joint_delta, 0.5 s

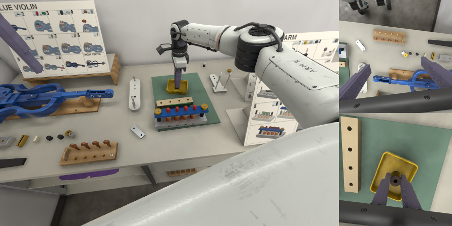R joints 87 21 -102 37 -81 80 -60, 635 -272 45, 0 0 -100, 97 -24 0, 25. L joints 112 37 -81 81 -75 115 -131, 483 219 346, 0 0 -100, 0 100 0, 128. Torso joints 400. Base. Head -22 53. Camera 139 -28 511, 56 -22 -80, -37 -93 0

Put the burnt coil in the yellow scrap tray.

R498499500498499498499494 L500500500501500500500500 B500500500
